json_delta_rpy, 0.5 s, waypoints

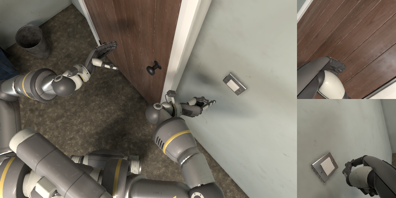R 466 -468 1249, 77 -47 -42, -52 -85 0, 0, tips 28 66 79, 24 89 104, 4 34 53, -9 31 50, -18 32 46. L 566 -141 1347, 18 -98 -9, -97 -19 12, 81, tips 13 11 103, 18 -89 104, 4 -90 105, -10 -90 102, -24 -88 86. Camera 219 -284 2088, 26 2 -97, 7 -100 0

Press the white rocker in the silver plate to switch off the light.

{"right": {"position": {"x": 35.1, "y": -33.2, "z": -0.6}, "rotation": {"roll": 0.8, "pitch": -0.1, "yaw": 0.7}, "thumb": {"thumb_x": 0.4, "thumb_y": -0.3, "thumb_z": 0.8}, "index": {"index_x": 0.4, "index_y": 3.4, "index_z": -2.1}, "middle": {"middle_x": 0.0, "middle_y": 0.0, "middle_z": -0.1}, "ring": {"ring_x": -0.1, "ring_y": 0.2, "ring_z": 0.3}, "little": {"little_x": 0.3, "little_y": 0.0, "little_z": -0.1}}, "left": {"position": {"x": 0.4, "y": -0.1, "z": -0.4}, "rotation": {"roll": 0.0, "pitch": 0.3, "yaw": 0.0}, "thumb": {"thumb_x": 0.0, "thumb_y": -0.1, "thumb_z": 0.0}, "index": {"index_x": -0.1, "index_y": -0.5, "index_z": 0.2}, "middle": {"middle_x": 0.1, "middle_y": -0.6, "middle_z": 0.4}}}
